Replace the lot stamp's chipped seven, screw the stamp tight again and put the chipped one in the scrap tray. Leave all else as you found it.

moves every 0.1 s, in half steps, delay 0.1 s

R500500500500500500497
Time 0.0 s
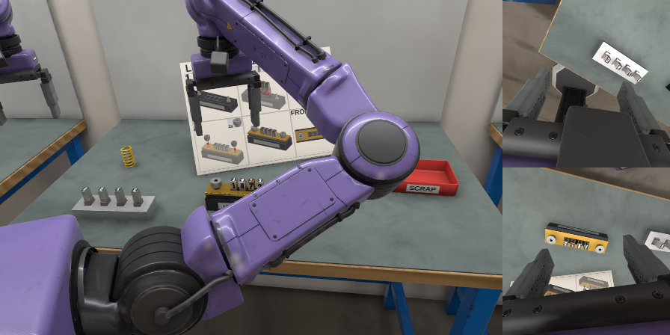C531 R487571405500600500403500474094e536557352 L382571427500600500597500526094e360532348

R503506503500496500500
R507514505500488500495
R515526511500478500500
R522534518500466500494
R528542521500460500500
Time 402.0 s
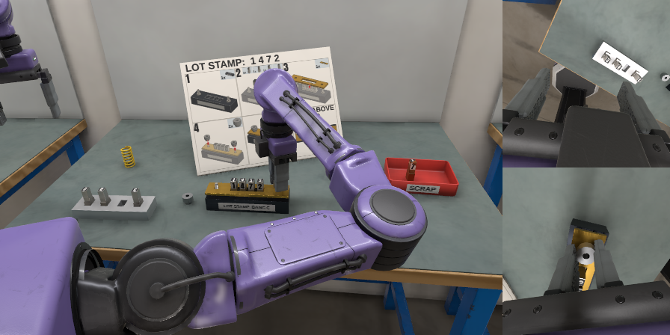C531 R510616423501600501528501404024e541583347 L382571427500600500597500526094e360533348

R500500500500586500497
R500500500500600500497
R500500500500604500500
R500500500500606500500
R500500500500606500500
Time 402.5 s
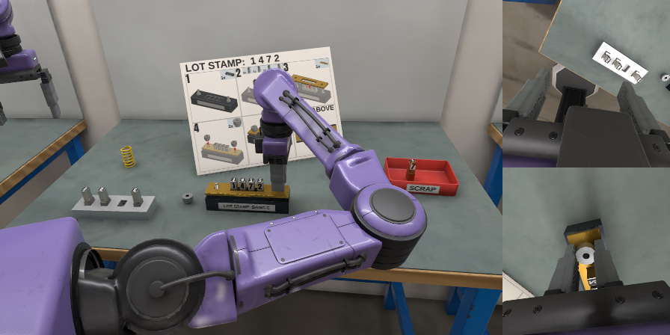C531 R511616423501600500475501403024e541582348 L382571427500600500597500526094e360533348

R500500500500608500500
R500500500500608500500
R500500500500608500500
R500500500500606500500
R500500500500606500500
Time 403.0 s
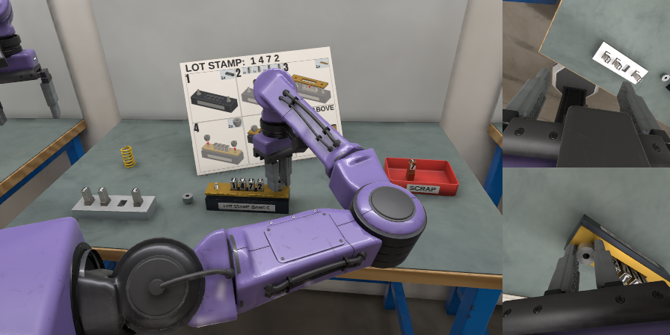C531 R511616423501600500420501441024e541582348 L383571427500600500597500526094e360533348

R500500500500606500500
R500500500500606500500
R500500500500606500497
R499500498500606500497
R499500498500606500497
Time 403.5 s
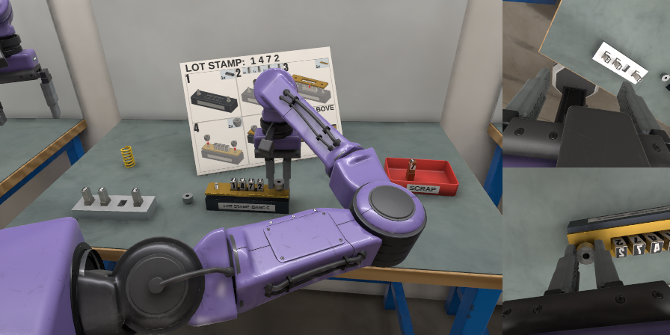C531 R510616423500600499402501518024e541582348 L383571427500600500597500526094e360533348

R499500498500608500497
R499500498500608500497
R499500498500608500497
R499500498500604500497
R500500500500580500500
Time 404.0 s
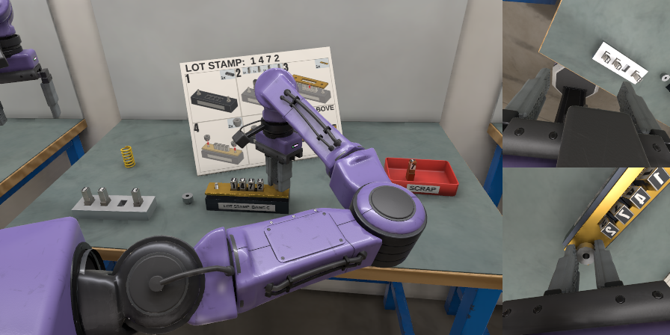C531 R510616423500600499441501580024e541582348 L383571427500600500597500526094e360533348

hold
hold
hold
hold
hold
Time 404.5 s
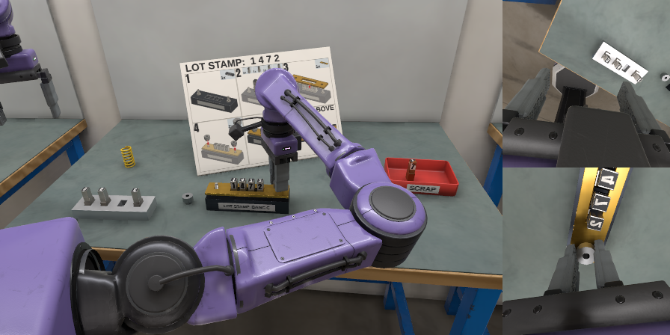C531 R510616423499600499472501596024e541582348 L383571427500600500597500526094e360533348

R500500500500500500514
hold
hold
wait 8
R500500500500490500500
R499500498500466500500
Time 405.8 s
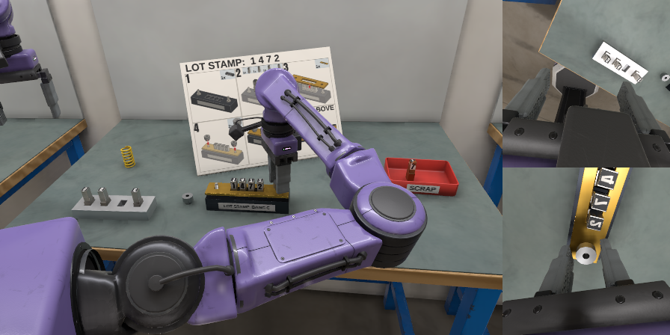C531 R510616423499600499472501596038e541582348 L383571427500600500597500526094e360533348

R499500498500442500500
R499498498500426500500
R500498500500420500500
R500498500500418500500
R500500500500418500500
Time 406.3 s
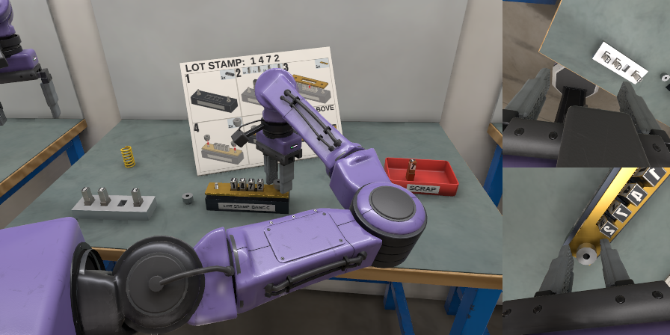C531 R510616422500600499435500576038e541582348 L383571427500600500597500526094e360533348

R500500500500418500500
R500500500500418500500
R500500500500418500500
R500500500500418500500
R500500500500418500500
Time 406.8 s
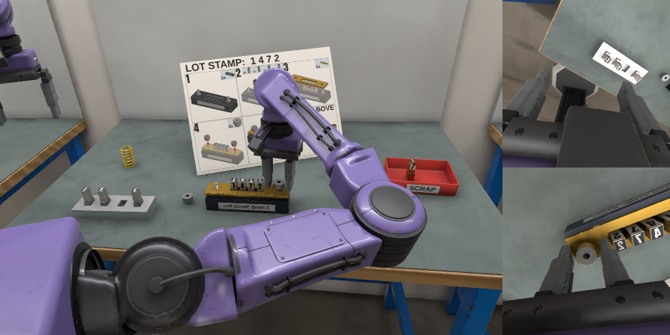C531 R510616423500600499404500528038e541582348 L383571427500600500597500526094e360533348

R500500500500416500500
R500500500500416500500
R500498500500418500500
R499498498500418500500
R499500498502418499500
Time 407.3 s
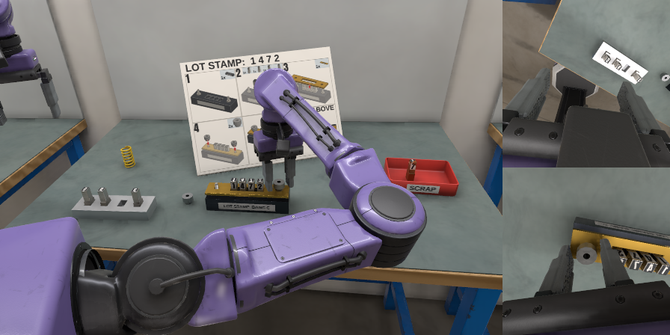C531 R511616423501600499405500470038e541582348 L383571427500600500597500526094e360533348

R499500498502418499500
R500500500500418500500
R500500500500418500500
R501500502500418500500
R500500500500418500500
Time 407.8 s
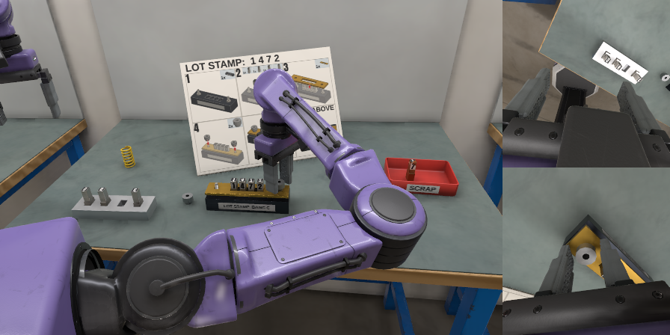C531 R511616423501600500436500423038e541582348 L383571427500600500597500526094e360533348

R500498500500416500500
R500498500500416500500
R500500500500416500500
R500500500500418500500
R500500500502418499500
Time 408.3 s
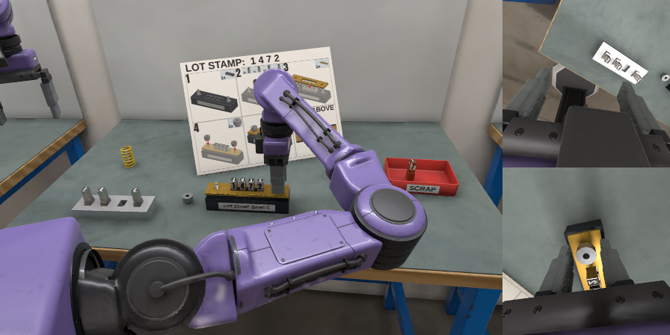C531 R511616423501600500490500401038e541582348 L383571427500600500597500526094e360533348

R498500501502428499500
R498500501500452500500
R500500500500476500500
hold
R499500498
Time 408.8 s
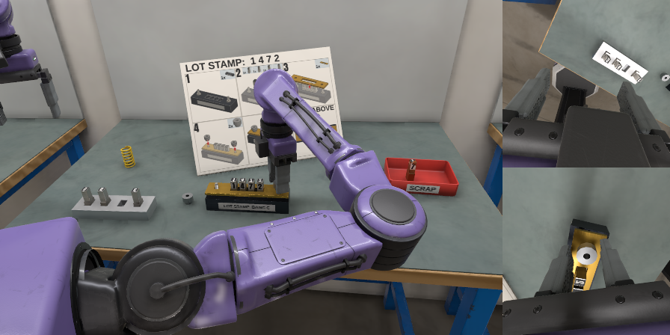C531 R511616423501600501528501404038e541583347 L383571427500600500597500526094e360533348

hold
hold
hold
R500500500500500500497
R500500500500500500497
R500498500500500500497
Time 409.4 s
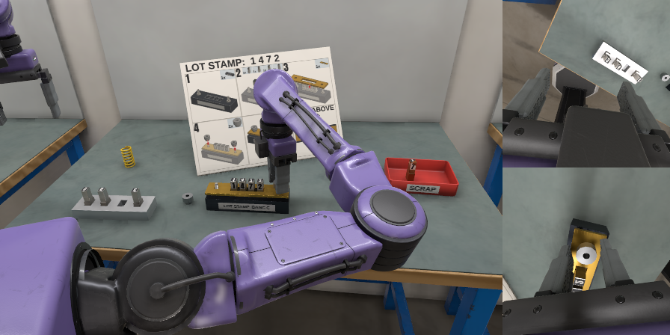C531 R510616423501600501528501404035e541583347 L383571427500600500597500526094e360533348

hold
R500498500500500500497
hold
R500500500500500500497
hold
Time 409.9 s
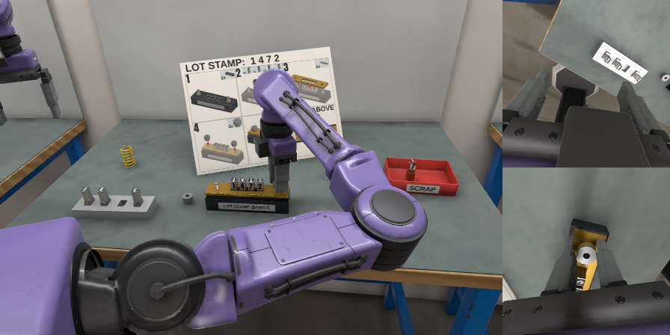C531 R510616423501600501528501404029e541583347 L383571427500600500597500526094e360533348

R500500500500500500497
hold
R500500500500500500497
hold
R500500500500500500497
R500500500500500500497
R500500500500500500497
R500500500500500500497
R500500500500500500497
R500500500500500500497
R500500500500500500497
R500500500500500500497
R500500500500500500497
R500500500500500500497
R500500500500500500497
R500500500500500500497
R500500500500500500497
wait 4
R500500500500512500500
R500500500500542500500
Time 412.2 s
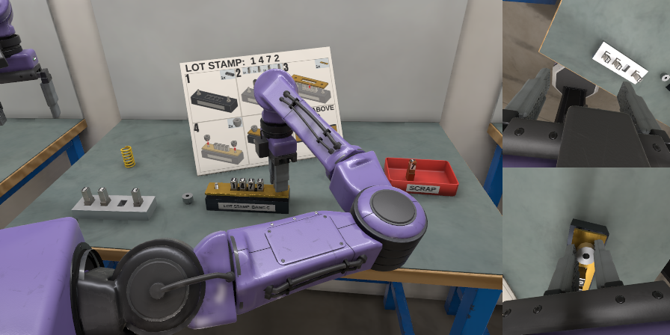C531 R510616423501600501528501404024e541583347 L382571427500600500597500526094e360533348

R500500500500574500500
R500500500500596500500
R500500500500604500497
R500500500500606500497
R500500500500606500497
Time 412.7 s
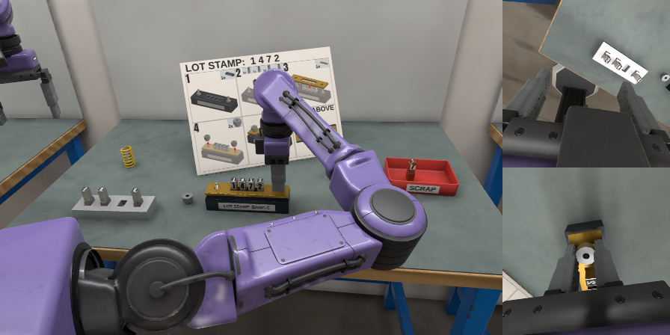C531 R511616423501600501482501402024e541582347 L382571427500600500597500526094e360533348

R500500500500606500497
R500500500500606500500
R500500500500606500497
R500500500500606500497
R500500500500606500497
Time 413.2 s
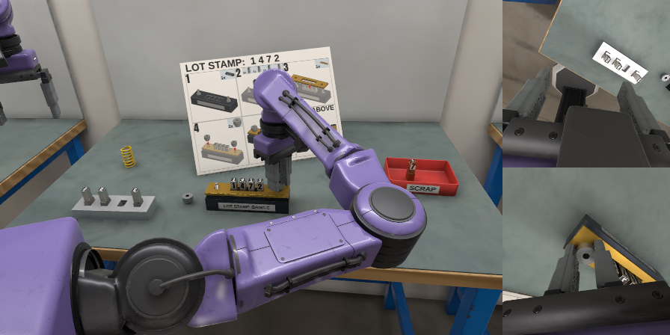C531 R511616423501600500420501440024e541582348 L383571427500600500597500526094e360533348

R500500500500608500497
R499500498500608500497
R499500498500608500497
R499500498500606500500
R499500498500606500500
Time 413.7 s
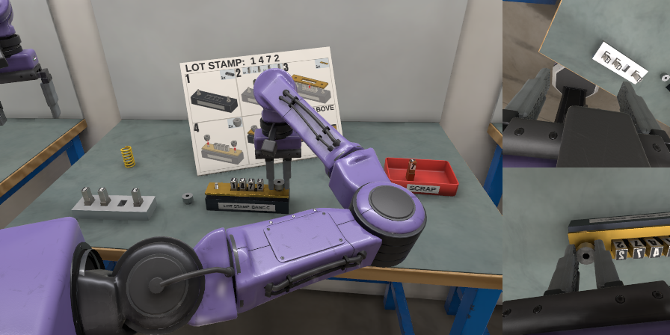C531 R510616423501600499401501511024e541582348 L383571427500600500597500526094e360533348

R499500498500606500500
R499500498500606500500
R499500498500606500500
R500500500500606500500
R500500500500594500500
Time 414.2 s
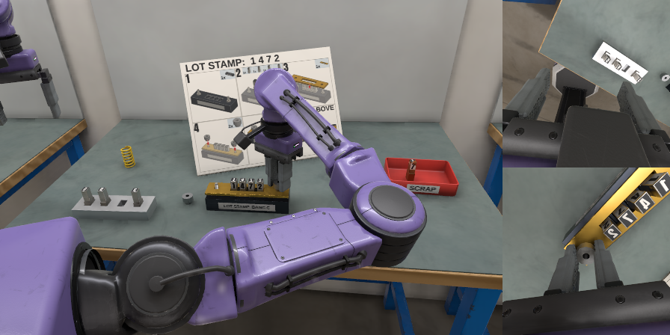C531 R510616423500600499434501575024e541581348 L383571427500600500597500526094e360533348

R500500500500564500500
hold
hold
R500500500500504500497
R500500500500500500497
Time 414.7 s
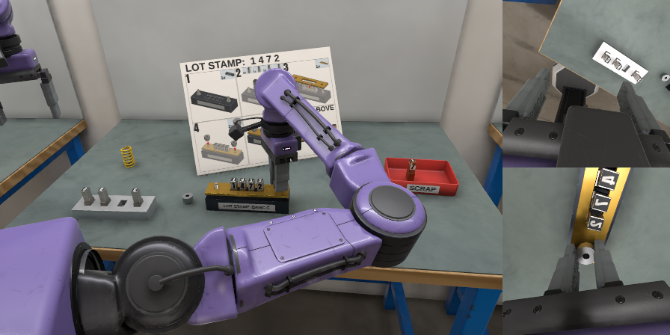C531 R510616423499600499471501596024e541581348 L383571427500600500597500526094e360533348

R500500500500500500497
R500500500500500500497
R500500500500500500497
R500500500500500500497
R500500500500500500497
R500500500500500500497
R500500500500500500497
R500500500500500500513
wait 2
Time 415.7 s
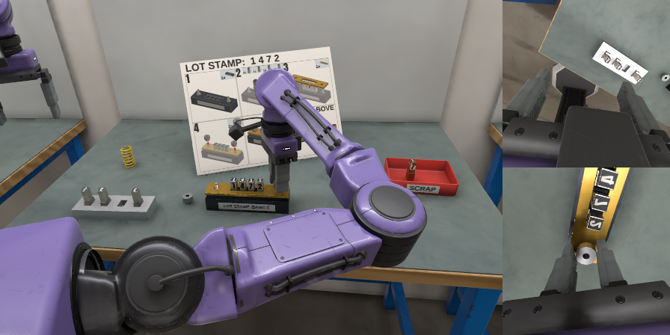C531 R510616423499600499472501596037e541581348 L383571427500600500597500526094e360533348

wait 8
R500500500500500500497
hold
R500498500500500500497
hold
R499498498500500500497
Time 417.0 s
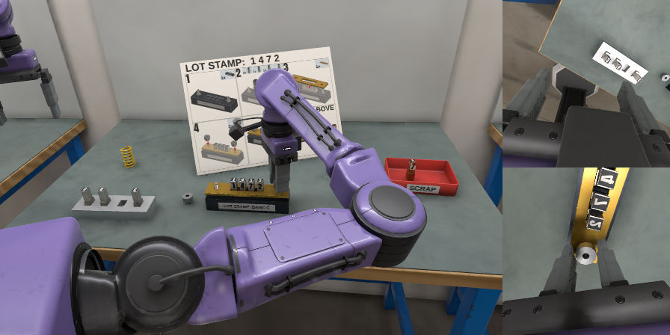C531 R510616423499600499472501596031e541581348 L383571427500600500597500526094e360533348

hold
R499500498500500500497
R500500500
R500500500500500500497
hold
R500500500500500500497
